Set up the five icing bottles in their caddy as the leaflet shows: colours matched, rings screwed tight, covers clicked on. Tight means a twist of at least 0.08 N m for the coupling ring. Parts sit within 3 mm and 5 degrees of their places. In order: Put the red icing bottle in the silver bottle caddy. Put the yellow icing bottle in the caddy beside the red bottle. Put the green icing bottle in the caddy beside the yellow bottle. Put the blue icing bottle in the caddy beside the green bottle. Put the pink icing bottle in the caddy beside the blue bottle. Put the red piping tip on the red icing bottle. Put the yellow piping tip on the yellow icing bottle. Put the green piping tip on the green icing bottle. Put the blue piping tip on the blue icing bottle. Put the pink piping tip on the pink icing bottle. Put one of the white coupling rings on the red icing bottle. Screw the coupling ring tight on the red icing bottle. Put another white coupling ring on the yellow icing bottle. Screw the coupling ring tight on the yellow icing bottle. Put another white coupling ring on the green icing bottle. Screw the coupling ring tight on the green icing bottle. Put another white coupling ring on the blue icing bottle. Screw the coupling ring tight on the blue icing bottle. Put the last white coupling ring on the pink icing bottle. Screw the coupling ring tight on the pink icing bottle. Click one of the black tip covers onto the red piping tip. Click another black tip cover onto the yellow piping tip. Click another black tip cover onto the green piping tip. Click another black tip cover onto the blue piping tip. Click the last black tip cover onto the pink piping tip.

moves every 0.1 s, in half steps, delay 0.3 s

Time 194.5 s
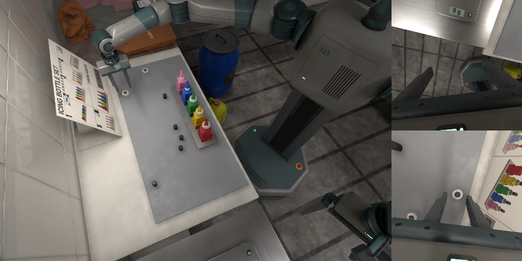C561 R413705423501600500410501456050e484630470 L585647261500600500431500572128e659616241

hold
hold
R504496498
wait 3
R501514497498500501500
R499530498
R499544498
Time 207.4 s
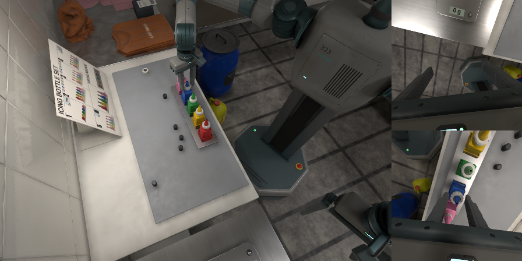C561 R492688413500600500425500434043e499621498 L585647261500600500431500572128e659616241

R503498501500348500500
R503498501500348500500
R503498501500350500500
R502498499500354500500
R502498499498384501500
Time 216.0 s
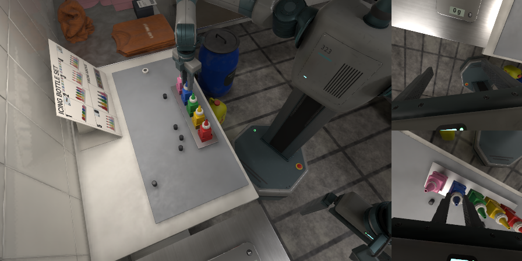C561 R492688413500600500558500418031e499621498 L585647261500600500431500572128e660615241

R501498502500650500500
R501498502500650500500e496498495
R501498502502650499500
R501498502502652499500
R503498501500652500500
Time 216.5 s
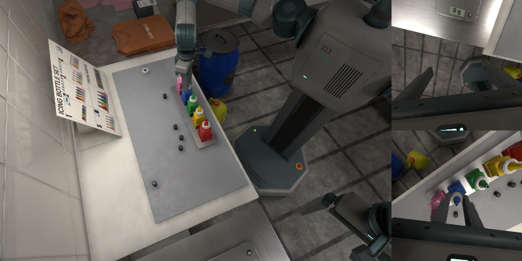C561 R492688413500600499458499409031e499621498 L585647261500600500431500572128e660615241

R503498501501652502500
R503498501501650502500
R501498502501650502500
R501500502500650500500
R501500502500652500500
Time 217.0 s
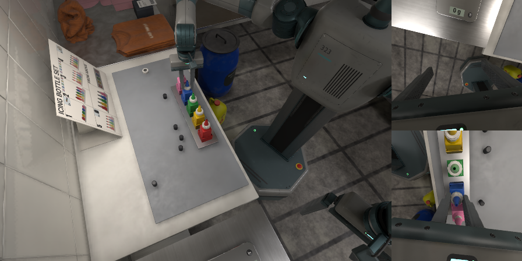C561 R492689413500600499400500493031e499621498 L585647261500600500431500572128e659615241

R501500502502652499500
R501498502503652501500e493500494
R501498502503650501500
R501498502503650501500
R502498504500652500500
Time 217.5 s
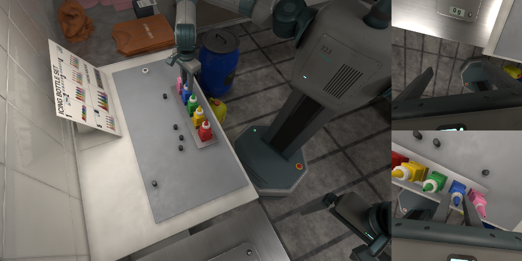C561 R492689413501600499445501583031e499621499 L585647261500600500431500572128e659615241

R504498503500650500500
R504498503502646499500
R503498501502634499500
R503498501502596499500
R503498501502554499500
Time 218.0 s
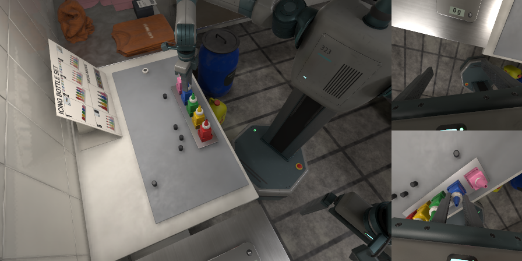C561 R492689413500600499546501589031e499621499 L585647261500600500431500572128e659615241

hold
hold
hold
hold
R503498501501472502514
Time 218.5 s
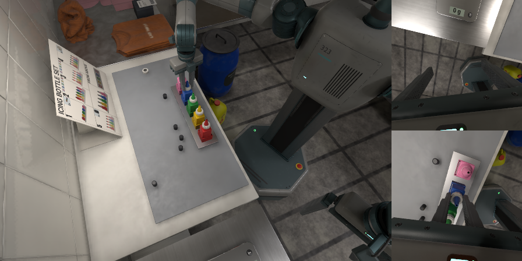C561 R492689413500600499584500554031e499621498 L585647261500600500431500572128e659615241

R503498501501442502512
R503498501501404502500
R502498499500376500500
R502498499500360500500
R502498499500352500500e495494498
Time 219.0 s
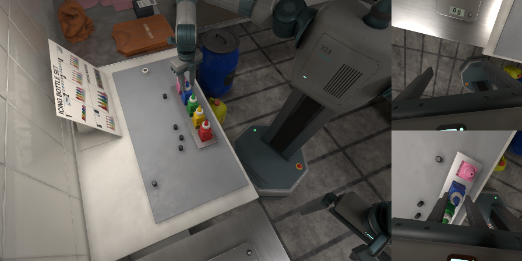C561 R492689413500600500574500568043e499621498 L585647261500600500431500572128e659615241

R503498501500350500500
R503496501500348500500
R503498501500348500500
R503498501500350500500
R503498501498350501500
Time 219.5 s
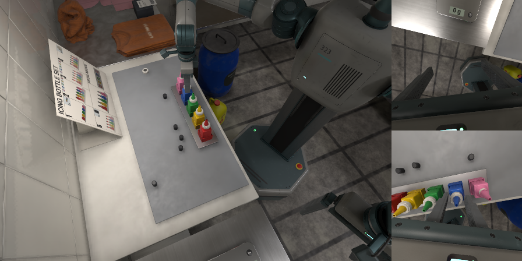C561 R492689413500600500484500599043e499621498 L585647261500600500431500572128e659616241

R503498501498350501500
R503498501498348501500
R503498501501348502500
R500498500501348502500
R502498499501350502500
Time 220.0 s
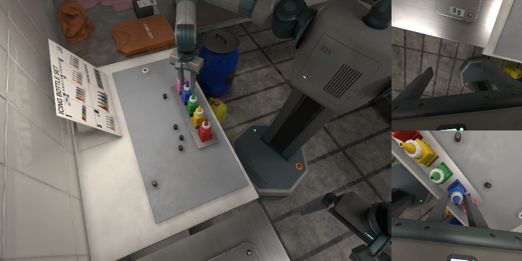C561 R492689413500600500406501534043e499621498 L585647261500600500431500572128e659616241

R502498499500350500500
R503498501500350500500
R503498501500350500500
R503498501500356500500
R503498501500374500500
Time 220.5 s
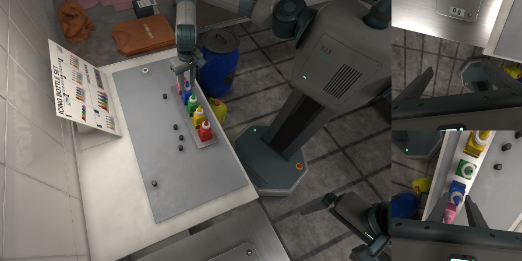C561 R492689413500600500425500434043e499621498 L585647261500600500431500572128e659616241

R503498501500416500500
hold
hold
hold
hold
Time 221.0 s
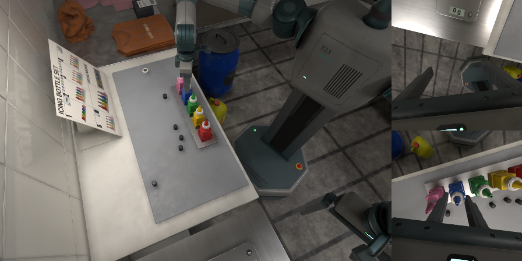C561 R492689413500600500501500400043e499621498 L585647261500600500431500572128e659616241

R502498499500510500480
R502498499500522500500
R502498499500550500500
R503498501500578500500e496496497
R503498501500608500500
R503498501500630500500
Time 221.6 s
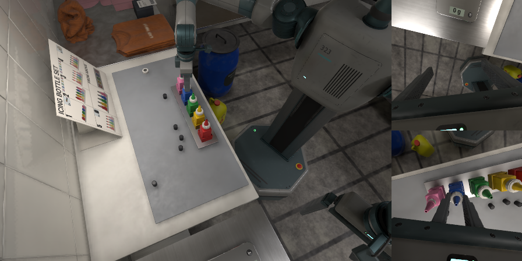C561 R492689413500600500500500400031e499622498 L585647261500600500431500572128e659616241

R503498501500644500500
R503498501500650500500
R503498501500650500500
R501498502500650500500
R501498502500650500500
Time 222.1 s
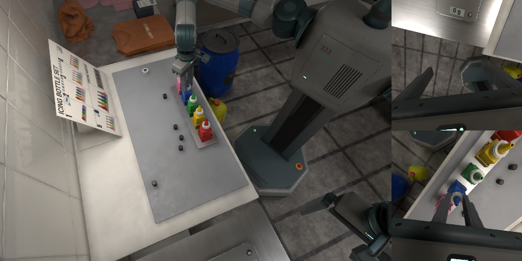C561 R492689413500600500433500426031e499621498 L585647261500600500431500572128e659615241

R501498502500652500500
R503498501503652501500
R503498501503652501500
R503498501503650501500e493500494
R501498502500650500500
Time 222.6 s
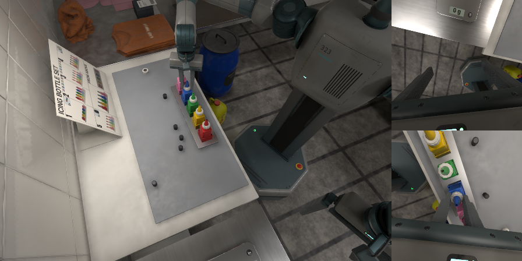C561 R492689413501600499402501522031e499621499 L585647261500600500431500572128e659616241

R501498502500646500500
R501498502500634500500
R502498504502624499500
R502498504502616499500
R502498504502606499500
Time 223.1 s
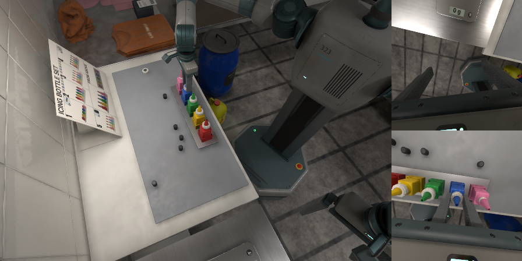C561 R492689413500600499471501596031e499621499 L585647261500600500431500572128e659615241

R502498504502594499500
R504498503502570499500
R503498501502542499500
hold
hold
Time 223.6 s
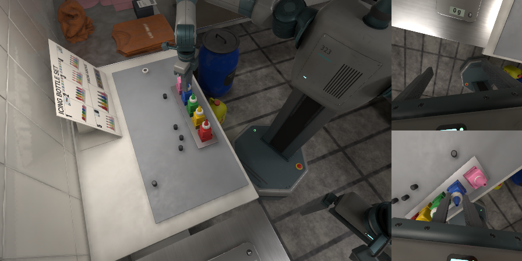C561 R492689413500600499548501588032e499621499 L585647261500600500431500572128e659615241

hold
hold
R504498503501502502518
hold
hold
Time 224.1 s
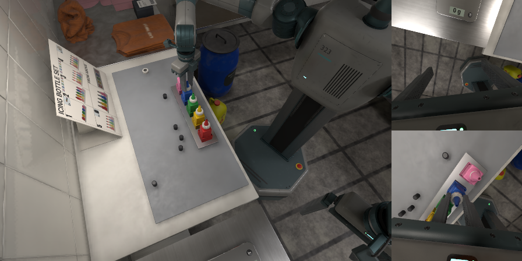C561 R492689413500600500563500578032e499621498 L585647261500600500431500572128e659615241

hold
R502488499
R502468499
R499442503500496500500
R494416507500492500500
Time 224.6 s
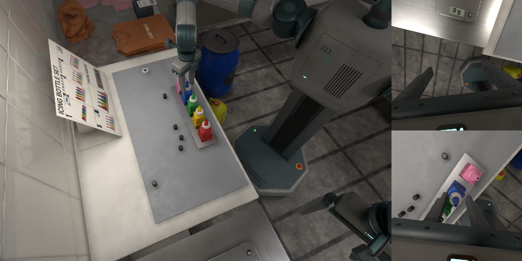C561 R492689413500600500563500577050e499621498 L585647261500600500431500572128e659615241

R477410522500476500500
R450426544500450500500
R429456565500424500500
R418488574500408500500
R418508574500398500500
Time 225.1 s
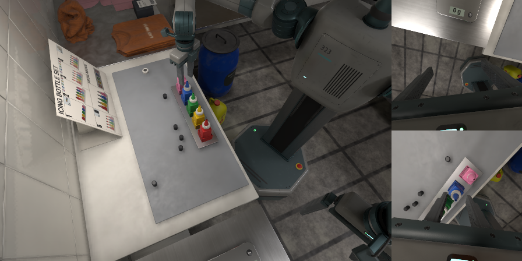C561 R490676415500600500558500582050e499619499 L585647261500600500431500572128e659615241

R421522571501394502500
R421528568501390502500
R423534567501388502500
R425538566499386503500
R425542566499386503500
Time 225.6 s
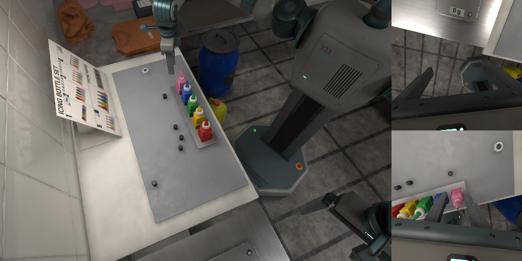C561 R473675429501600500495500600050e506615507 L585647261500600500431500572128e659615241

R424544569499386503500
R423548567501384502500
R422554570501386502500
R420558569501388502500
R417564572499392503500
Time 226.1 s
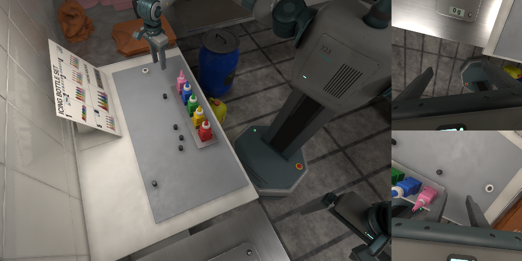C561 R457684442501600499425501566050e509613510 L585647261500600500431500572128e659616241

R415572573499398503500
R424572569499414503500
R441566552502438504500
R463548533502462504500
R484526517
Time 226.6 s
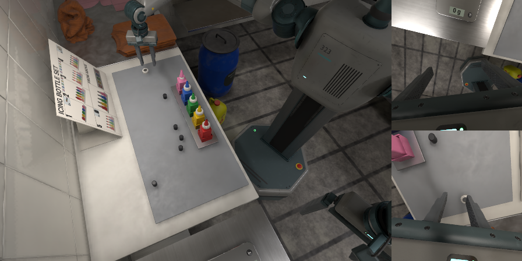C561 R440697457501600499400501496050e507615508 L585647261500600500431500572128e659616241

R495508504501492502500
hold
R502498499
hold
R503500501
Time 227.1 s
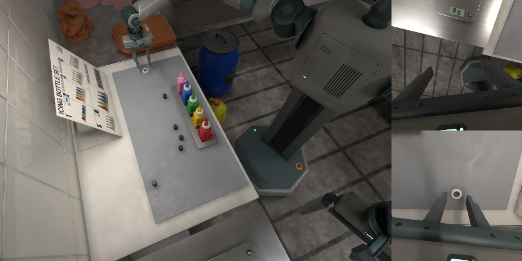C561 R433705463500600500403500474050e505618506 L585647261500600500431500572128e660616241

R504514498
R504530498
R504542498
R502546499
R503540501
R502530499499500503500
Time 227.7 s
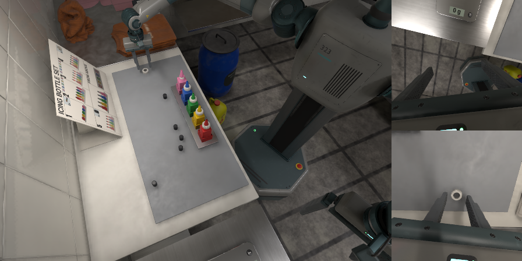C561 R433708462500600500404500474050e504619505 L585647261500600500431500572128e659616241

hold
R502506499
hold
R503498501500500500500
hold
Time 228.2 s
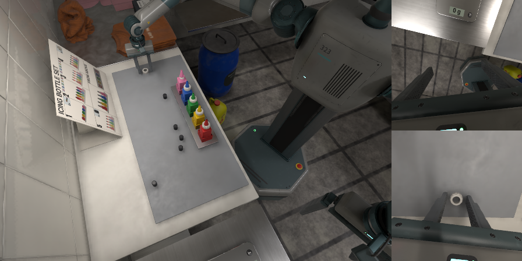C561 R433716462500600500404500474050e503621504 L585647261500600500431500572128e660616241

hold
R502498499500500500477
hold
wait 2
R506484499500498500500
R510464498500496500500
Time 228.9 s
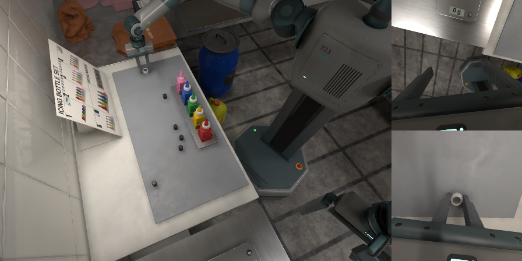C561 R433716462500600500404500474031e503621504 L585647261500600500431500572128e660616241

R524436489500482500500
R544408475500464500500
R567392459500436500500
R587386446500408500500
R600392440499386498500
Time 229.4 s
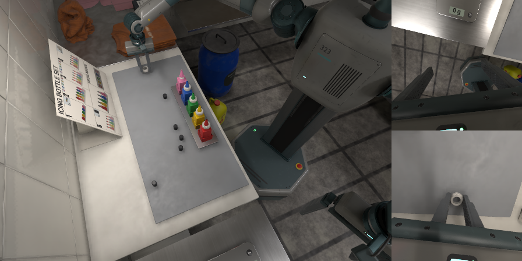C561 R435710461500600500405500469031e504620505 L585647261500600500431500572128e660616241

R603402438501372497500
R603412438501366497500
R601422437501362497500
R601428437501362497500
R604434435499362498500
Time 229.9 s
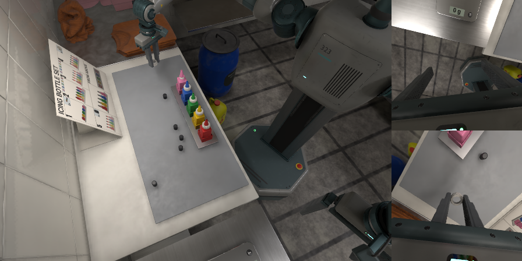C561 R452689450499600500447499415031e511611512 L585647261500600500431500572128e659616241

R608442434499364498500
R612452432499370498500
R601474437501390497500
R579498452500422500500
R552514469499454498500
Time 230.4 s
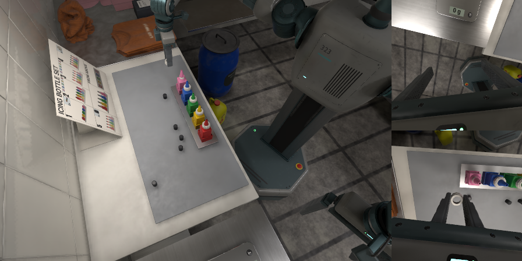C561 R473675438499600500539500408031e513609513 L585647261500600500431500572128e659616241

R528514485499478498500
hold
hold
hold
hold
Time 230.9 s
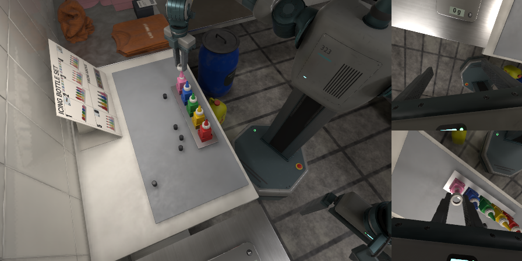C561 R485675430500600500575500434031e510610511 L585647261500600500431500572128e659616241

R503514501
R503528501
R504544503501500502500
R503548501
R503544501
R503536501
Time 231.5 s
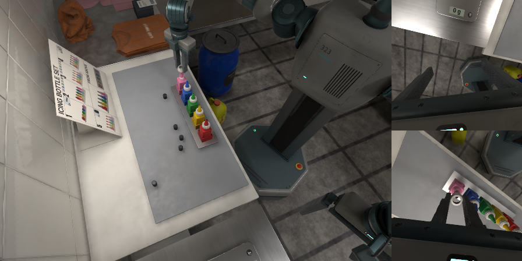C561 R485678430500600500575500434031e510611511 L585647261500600500431500572128e659616241

R502526499
R503520501
R504512500
R503506501
hold
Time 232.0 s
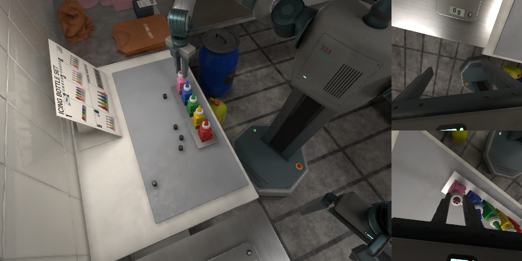C561 R485686430500600500576500434031e510611511 L585647261500600500431500572128e659616241

hold
R502500499500526500500
R504500498500556500500
R504500498500596500500
R504500498500624500500
R504500498499642498500e495510498
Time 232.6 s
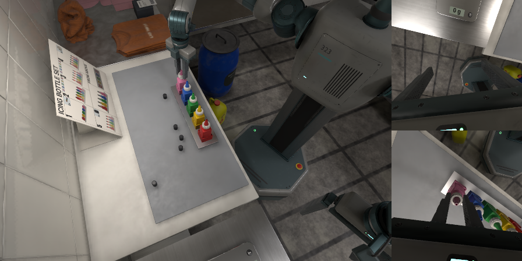C561 R485688430500600500574500433031e510611511 L585647261500600500431500572128e659616241

R504500498499650498500
R502500499497652499500
R502500499500652500500
R502500499500652500500
R500500500500652500500
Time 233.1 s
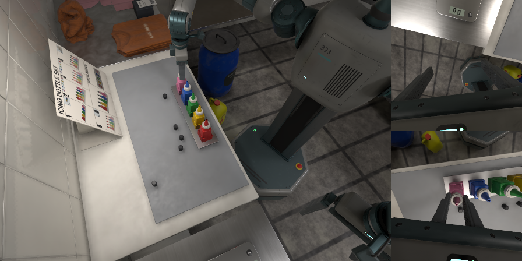C561 R485688429500600500501500400031e510612511 L585647261500600500431500572128e659616241

R500500500500650500500
R500500500500650500500
R500500500500652500500
R501500502500652500500
R501500502500652500500
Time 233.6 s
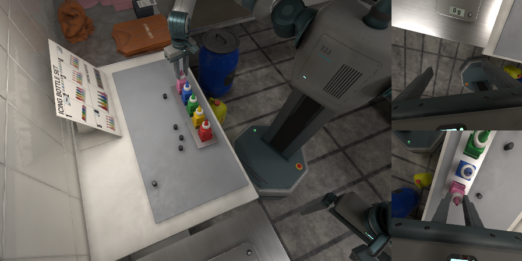C561 R485688429500600500413500451031e509612511 L585647261500600500431500572128e659616241

R501500502500650500500
R501500502500650500500
R502500504500652500500
R502500504500652500500
R502500504500652500500e497508499
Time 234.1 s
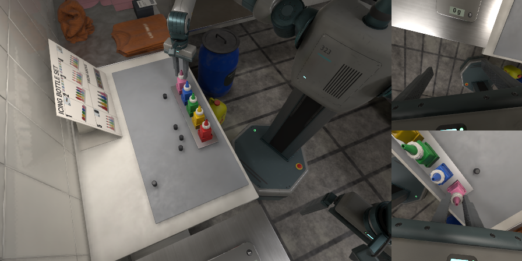C561 R485688429500600500415500552031e509612510 L585647261500600500431500572128e659616241

R502500504500650500500
R504500503500650500500
R504500503500650500500
R504500503500652500500
R504500503500648500500
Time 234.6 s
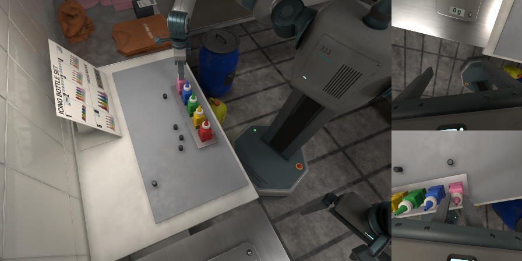C561 R485688430500600500504500600031e510612511 L585647261500600500431500572128e659616241

R505500502500616500500
R504500500500578500500
R503500501500540500500
hold
hold
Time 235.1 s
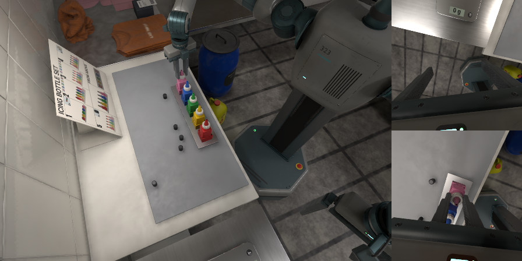C561 R485688430500600500587501549031e510611511 L585647261500600500431500572128e659616241

hold
hold
R503500501500472500514
R503500501500440500512
R502498499500402500500
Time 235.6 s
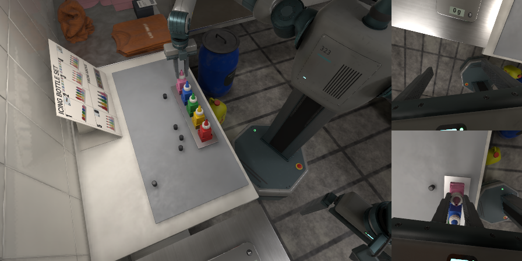C561 R485688430500600500595500532031e510611511 L585647261500600500431500572128e659616241

R502496499500376500500
R502496499500358500500
R503498501500352500500
R504498500500350500500
R504498500501350502500
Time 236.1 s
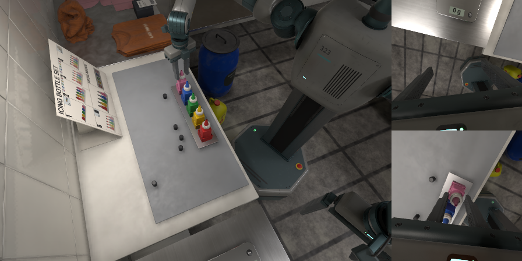C561 R485688430500600500572500570043e510611511 L585647261500600500431500572128e659616241

R504496498501348502500
R502496499498348501500
R502496499500348500500
R503498501500350500500
R503498501500350500500
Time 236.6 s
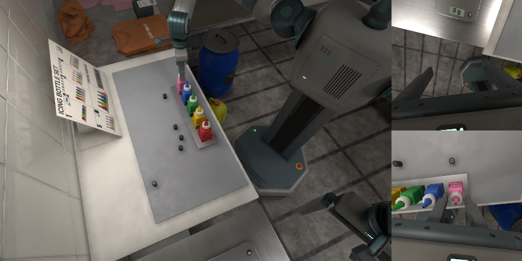C561 R485688430500600500475500597043e510611511 L585647261500600500431500572128e659616241

R503498501500350500500
R503498501500350500500
R503498501500350500500
R503496501500348500500
R503496501500348500500
